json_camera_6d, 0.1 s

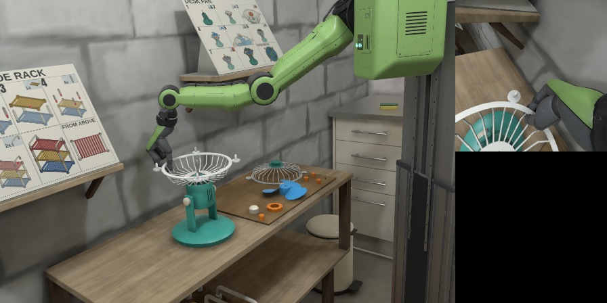R -188 50 1305, 42 89 14, -87 35 36, 0, tips 15 42 124, 23 50 126, 7 49 124, -10 43 56. Base. Camera 613, -7 -96 -27
{"arm": {"position": [-0.188, 0.050, 1.305], "rotation": [-0.269, 0.276, -0.923, -0.865, 0.351, 0.358], "gripper": 0.000, "thumb": [0.015, 0.042, 0.124], "index": [0.023, 0.050, 0.126], "middle": [0.007, 0.049, 0.124], "ring": [-0.010, 0.043, 0.056]}, "base": [0.000, 0.000, 0.000]}

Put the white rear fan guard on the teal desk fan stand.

{"arm": {"position": [-0.188, 0.054, 1.305], "rotation": [-0.270, 0.276, -0.922, -0.865, 0.351, 0.358], "gripper": 0.000, "thumb": [0.017, 0.055, 0.119], "index": [0.021, 0.041, 0.122], "middle": [0.006, 0.042, 0.121], "ring": [-0.010, 0.043, 0.056]}, "base": [0.000, 0.000, 0.000]}
